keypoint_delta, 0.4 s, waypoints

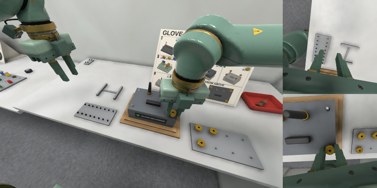R 108 269 185, 1 100 0, 100 -1 -9, 24. L -261 191 293, 0 100 0, 27 0 96, 32. Base. Camera 1183, 0 70 71, 100 0 0

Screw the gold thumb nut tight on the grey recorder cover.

R500501500505499503495499495 L500500500 B500500500
